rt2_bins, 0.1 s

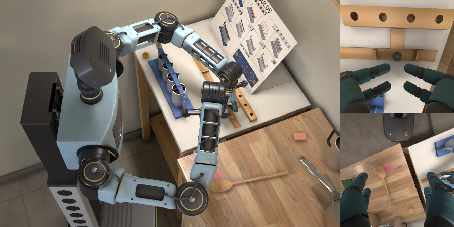R 411 -18 268, 0 0 -100, 0 100 0, 112, tips 19 -66 131, 19 66 131, -19 66 131, -19 -66 131. L 502 225 39, -2 0 -100, 42 -91 -1, 22, tips 19 19 109, 19 -19 109, -19 -19 109, -19 19 109. Base. Camera 276 -747 1550, 1 53 -85, 100 -1 0

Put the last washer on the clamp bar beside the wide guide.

0 128 128 128 128 128 128 0 128 128 128 128 128 128 128 128 128 128 128 128 128 129 127 128 128 128 206 128 128 128 128 128 128 128 128 128 128 128 128 128 128 128
